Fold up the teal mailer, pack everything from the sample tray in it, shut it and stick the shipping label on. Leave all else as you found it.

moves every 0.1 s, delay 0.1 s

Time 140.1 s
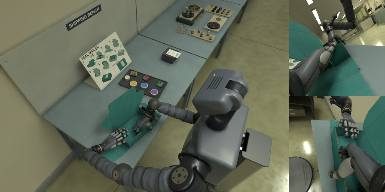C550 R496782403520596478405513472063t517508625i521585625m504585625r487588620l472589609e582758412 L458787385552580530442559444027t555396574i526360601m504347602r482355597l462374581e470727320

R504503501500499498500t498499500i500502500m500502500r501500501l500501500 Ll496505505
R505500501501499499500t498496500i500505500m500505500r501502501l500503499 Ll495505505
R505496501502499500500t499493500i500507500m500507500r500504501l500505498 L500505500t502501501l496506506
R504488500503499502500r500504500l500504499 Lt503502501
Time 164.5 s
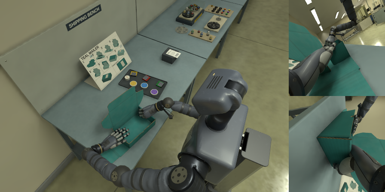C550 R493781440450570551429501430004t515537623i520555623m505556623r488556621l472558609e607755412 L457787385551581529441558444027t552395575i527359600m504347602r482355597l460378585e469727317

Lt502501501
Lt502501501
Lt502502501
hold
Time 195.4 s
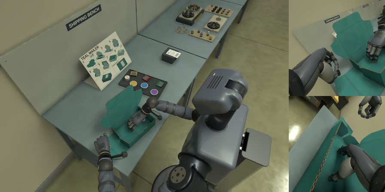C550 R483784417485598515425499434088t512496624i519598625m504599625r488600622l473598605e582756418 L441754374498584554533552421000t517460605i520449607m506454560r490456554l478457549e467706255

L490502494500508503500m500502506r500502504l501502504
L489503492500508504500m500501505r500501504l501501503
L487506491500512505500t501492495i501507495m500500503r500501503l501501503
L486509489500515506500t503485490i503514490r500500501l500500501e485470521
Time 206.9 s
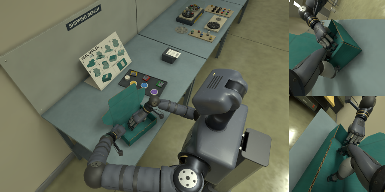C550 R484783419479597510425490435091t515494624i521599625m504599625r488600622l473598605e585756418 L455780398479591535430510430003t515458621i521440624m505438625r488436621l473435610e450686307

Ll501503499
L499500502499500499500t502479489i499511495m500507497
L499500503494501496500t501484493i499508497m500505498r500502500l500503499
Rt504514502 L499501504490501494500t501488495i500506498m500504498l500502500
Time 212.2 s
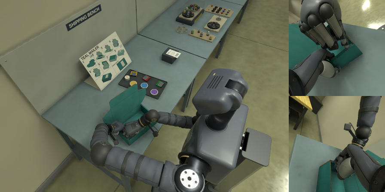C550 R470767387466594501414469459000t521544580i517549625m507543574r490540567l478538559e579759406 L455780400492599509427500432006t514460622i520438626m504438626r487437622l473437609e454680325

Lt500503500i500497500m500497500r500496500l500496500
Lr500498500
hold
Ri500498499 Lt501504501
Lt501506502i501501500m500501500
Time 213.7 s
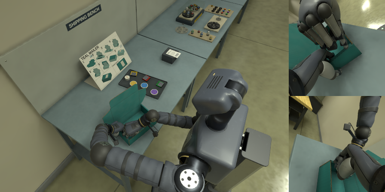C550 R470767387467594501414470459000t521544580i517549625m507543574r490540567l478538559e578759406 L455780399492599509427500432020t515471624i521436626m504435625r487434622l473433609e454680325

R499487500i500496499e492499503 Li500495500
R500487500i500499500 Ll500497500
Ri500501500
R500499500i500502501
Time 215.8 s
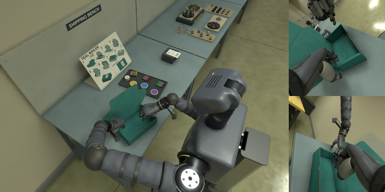C550 R499749412454589500416456470000t521544580i518548625m507543574r490540567l478538559e607756408 L455760397493599512439505421040t514481624i521426626m504426625r487425621l473423609e451666313

R539493547496509512500 L497449464505480496500
R542493543496508513500 L493455458505480496500
R545492537496508513500 L490460455505481495500
R540491538496509512500e546468490 L491469462503488497500
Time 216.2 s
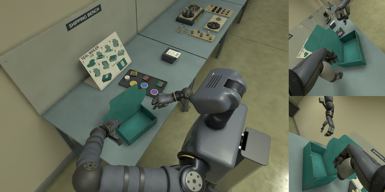C550 R517745430438578501423439483000t521544580i518548625m507543574r490540567l478538559e633743404 L452740380495598518466515407040t514481624i521426626m504426625r487425621l473423609e455649286

R532491544496509512500e526480491 L494478472501495499500
R527492552496509512500e506496487 L496489487
R525492555495509513500e493507487
R524491554495509513500e486512492
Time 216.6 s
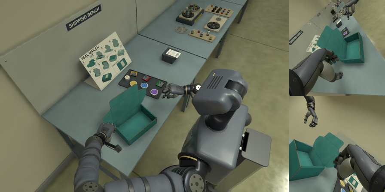C550 R529739451424565505434425496000t521544580i518548625m507543574r490540567l478538559e638740400 L450733373495598519471517406040t514481624i521426626m504426625r487425621l473423609e458645278

R523490550496508512500e484513498
R519492540497507510500e486511502
R514495529498505507500e490508503
R507498516499503503500
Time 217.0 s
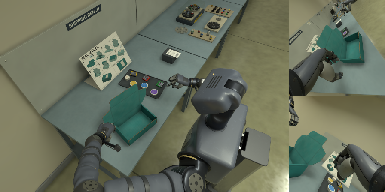C550 R538735468416554510447416506000t521544580i518548625m507543574r490540567l478538559e633744401 L450734372495598519471517406040t514481624i521426626m504426625r487425621l473423609e458645278

hold
hold
hold
hold
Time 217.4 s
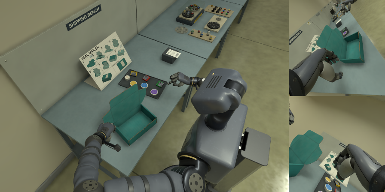C550 R538735470416553511447415506000t521544580i518548625m507543574r490540567l478538559e632744401 L450734373495598519471517406040t514481624i521426626m504426625r487425621l473423609e458645278

hold
hold
R498499500
R495498500501499500500
R492498500502498500500
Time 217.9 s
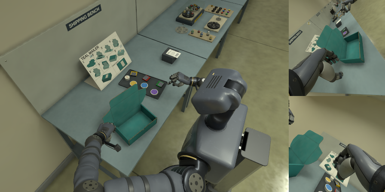C550 R537735470416553511447415506000t521544580i518548625m507543574r490540567l478538559e632745402 L450734373495598519471517406040t514481624i521426626m504426625r487425621l473423609e458645278

R489498500502498499500e501498512
R486497500503498499500e503495517
R483496499503497499500e501495520
R480496499504496498500e499495523
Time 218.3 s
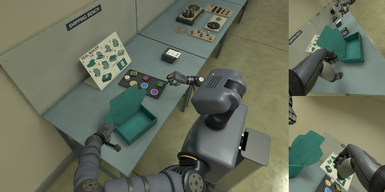C550 R531734470416554509446416500000t521544580i518548625m507543574r490540567l478538559e633743408 L450734373495598519471517406040t514481624i521426626m504426625r487425621l473423609e458645278

R477496498505496497500e499494526
R475496497506495497500e499493528
R475496495507495497500e499490531
R474497494507495497500e499487533
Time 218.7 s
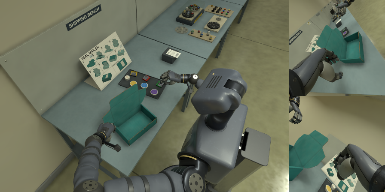C550 R520732469418557508442419489000t521544580i518548625m507543574r490540567l478538559e632740421 L450734373495598519471517406040t514481624i521426626m504426625r487425621l473423609e458645278

R473498493508494496500e498484535
R474499492509494495500e496482536
R474500491510495495500e495479537
R475500489510495496500e494475538
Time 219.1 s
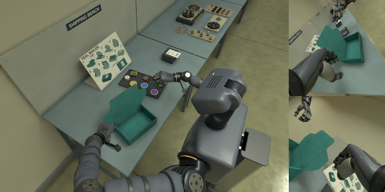C550 R508732465422562509438426473000t521544580i518548625m507543574r490540567l478538559e631732437 L450734373495598519471517406040t514481624i521426626m504426625r487425621l473423609e458645278

R477499489510494497500e492472538
R478497489509494497500e490469538
R478494490507494498500e487465538
R479490492504496500500e485463535
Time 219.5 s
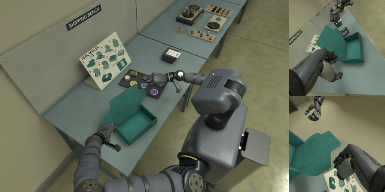C550 R498731461424564511438433458000t521544580i518548625m507543574r490540567l478538559e626718455 L450734373495598519471516406040t514481624i521426626m504426625r487425621l473423609e458645278

R482487497e486464529
R486486502499501501500e488468523
R490487507497503500500e489470518
R492489511496505498500e492473514
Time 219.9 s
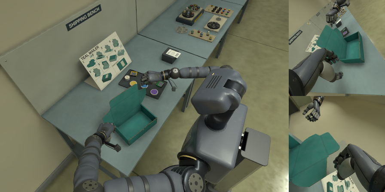C550 R491725461424564511438433459000t521544580i518548625m507543574r490540567l478538559e621702466 L450734373495598519471516406040t514481624i521426626m504426625r487425621l473423609e458645278

R495491515496507497500e494474511
R497493518496508496500e496474509
R500496521497509495500e496472508
R504498524497511493500
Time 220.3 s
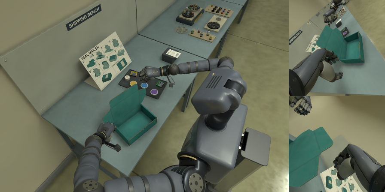C550 R490723470430569516430435471000t521544580i518548625m507543574r490540567l478538559e619691470 L450734373495598519471516406040t514481624i521426626m504426625r487425621l473423609e458645278

R509501527497512491500
R513502528497512490500
R517503529498512490500
R521505529497513488500
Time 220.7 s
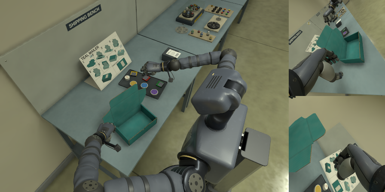C550 R496724482444579525417445487000t521544580i518548625m507543574r490540567l478538559e620678471 L450734373495598519471517406040t514481624i521426626m504426625r487425621l473423609e458645278

R525506528497513487500e508475496
R528505527496512488500e510478494
R531503525496512489500e509479493
R534505521495512488500e510479492
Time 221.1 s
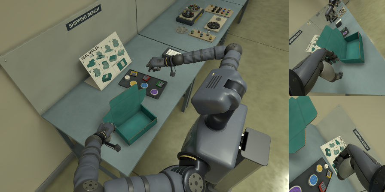C550 R510727495464589529408461507000t521544580i518548625m507543574r490540567l478538559e624667468 L450734373495598519471517406040t514481624i521426626m504426625r487425621l473423609e458645278

R535504518494512489500e510481491
R535503516494511489500e511482490
R534502512494510490500e511484490
R534502509493509492500e512486489
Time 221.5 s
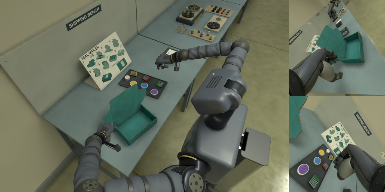C550 R526728501484596524406477526000t521544580i518548625m507543574r490540567l478538559e628659464 L450734373495598519471517406040t514481624i521426626m504426625r487425621l473423609e458645278

R532501506493508493500e511488489
R530501504492507493500e510490490
R528500502492507495500e510491490
R525499500493506496500e510492490
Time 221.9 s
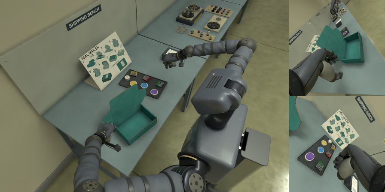C550 R540729503495599514408490538000t521544580i518548625m507543574r490540567l478538559e633654459 L450734373495598519471517406040t514481624i521426626m504426625r487425621l473423609e458645278

R522499499494505496500e509494491
R519499498494504497500e508496492
R516499498494504498500
R513499498495503499500
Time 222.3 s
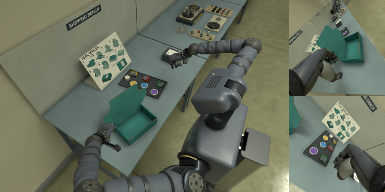C550 R549728502499600505411497545000t521544580i518548625m507543574r490540567l478538559e637652455 L450734373495598519471517406040t514481624i521426626m504426625r487425621l473423609e458645278

R510499498496502499500
R507499498497502500500
R505499498498501500500
R503500499
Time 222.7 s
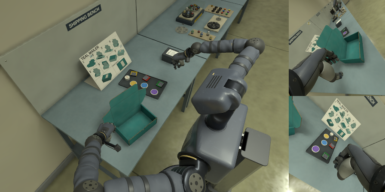C550 R552728501500600500412500548000t521544580i518548625m507543574r490540567l478538559e638651453 L450734373495598519471517406040t514481624i521426626m504426625r487425621l473423609e458645278

hold
R500500500
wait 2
B500500503
B501500514
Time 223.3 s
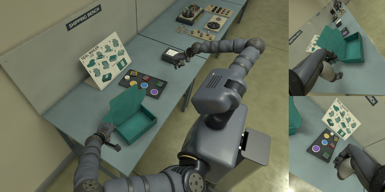C550 R553728501500600500412500548000t521544580i518548625m507543574r490540567l478538559e638651453 L450734373495598519471517406040t514481624i521426626m504426625r487425621l473423609e458645278

B502500532
R498500499 L499500498 B503500549
L498501497 B503500559
R497499498 B503500560
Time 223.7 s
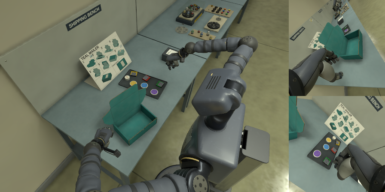C550 R534728498500600500407500538000t521544580i518548625m507543574r490540567l478538559e621651461 L446733359493598518481516403040t514481624i521426626m504426625r487425621l473423609e466645263

B503500554
B503500543
B502500526
R502501502 L501499502
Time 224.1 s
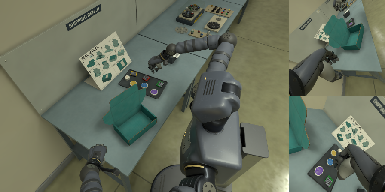C550 R508728490500600500403500523000t521544580i518548625m507543574r490540567l478538559e603651467 L443734339490598517496517401040t514481624i521426626m504426625r487425621l473423609e476645250

R503500502
L501499502
hold
hold
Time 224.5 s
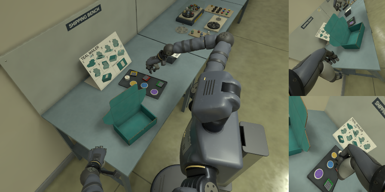C550 R509728490500600500403500523000t521544580i518548625m507543574r490540567l478538559e604651467 L443733340490598517497516401040t514481624i521426626m504426625r487425621l473423609e475645251

R499500499 L499501499
hold
hold
hold
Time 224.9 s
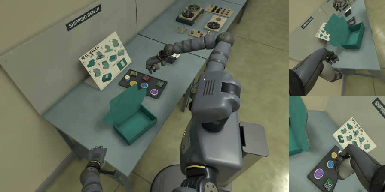C550 R508728490500600500403500523000t521544580i518548625m507543574r490540567l478538559e604651467 L443734340490598517497517401040t514481624i521426626m504426625r487425621l473423609e475645251

R500501500 L500501500
R500506500e500506500 L500506500e500506500
R500514500e500515500 L500514500e500514500
R500521500e500520500 L500522500e500521500
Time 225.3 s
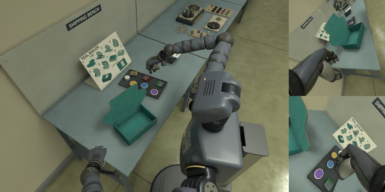C550 R508730490500600500403500523000t521544580i518548625m507543574r490540567l478538559e604654467 L443736340490598517497517401040t514481624i521426626m504426625r487425621l473423609e475648251

R500525500e499522501 L500526500e499524500
R500524500e499521501 L500524500e499523500
R500521500e500520500 L500520500e500520500
R500520500e500520500 L500520499e500520500
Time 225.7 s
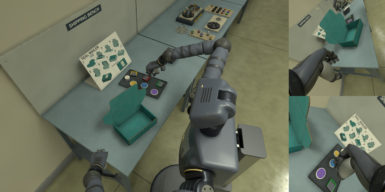C550 R508741490500600500403500523000t521544580i518548625m507543574r490540567l478538559e603663467 L443746340490598517496516401040t514481624i521426626m504426625r487425621l473423609e475659251

R500519500e500520500 L500520499e500520500
R500517500e501519499 L500518500e501519500
R500512500e502518498 L500512500e502515499
hold
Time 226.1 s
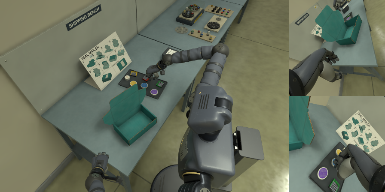C550 R508749490500600500403500523000t521544580i518548625m507543574r490540567l478538559e604672467 L443755340490598517497516401040t514481624i521426626m504426625r487425621l473423609e475667251

hold
hold
hold
hold
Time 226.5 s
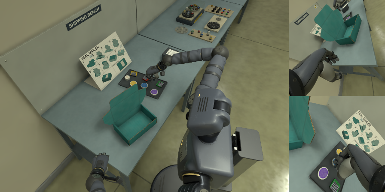C550 R508749490500600500403500523000t521544580i518548625m507543574r490540567l478538559e604672467 L443755339490598517497517401040t514481624i521426626m504426625r487425621l473423609e475667251

Ri499501500
Rt499500511i499512503m499500507
Rt497488533i500526505m498504525
Rt495462542i501546501m498529544
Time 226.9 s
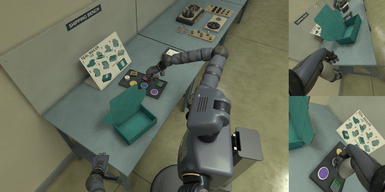C550 R508750490500600500403500523000t521544588i517555626m506543579r490540567l478538559e604672467 L443755339490598517497517401040t514481624i521426626m504426625r487425621l473423609e475667251

Rt495450529i504539498m501552540l501501500
Rt497460510i505525497m502550523
Rt499478499i503514497m501530506
Rt500491498i503508498m500516500
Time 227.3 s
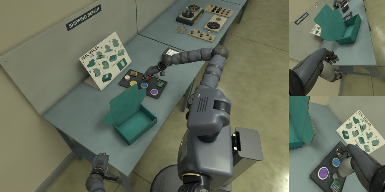C550 R508750490500600500403500523088t515494625i521600626m506595626r490540567l479539559e604672467 L443755339490598517497517401040t514481624i521426626m504426625r487425621l473423609e475667251

Rt500496499m500509500
hold
Rm500502500
R500501501t500503501i500497501m500497500
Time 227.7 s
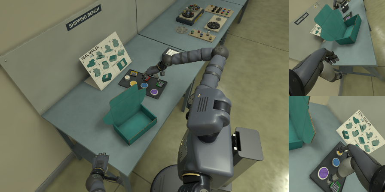C550 R508750490500600500403500523096t515488623i523606624m506606626r490540567l479539559e604672467 L443755339490598517497517401040t514481624i521426626m504426625r487425621l473423609e475667251

R495507508500495500500t500511501i500488501m500488499
R489515518500489500500t500511501m500489500
R485518527500483500500t500511500i500490500m500489500
R484518531500479499500t500509501i500497500m500496500r500500499
